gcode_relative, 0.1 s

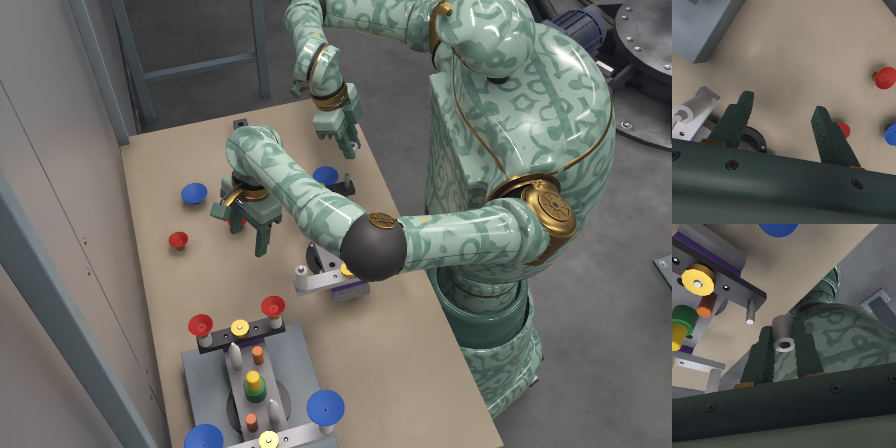R 306 -93 164, -29 17 -94, -51 -86 0, 19. L 529 94 165, 15 11 -98, 56 -83 -1, 60. Base. Camera 503 857 1223, -10 -59 -80, -99 16 1

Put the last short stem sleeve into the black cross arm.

T1 G91 G1 X2.6 Y7.2 Z-2.7 A0.0 B0.0 C0.0 S0.0
T2 G91 G1 X19.5 Y-15.2 Z-11.4 A1.3 B-2.1 C-3.5 S60.0
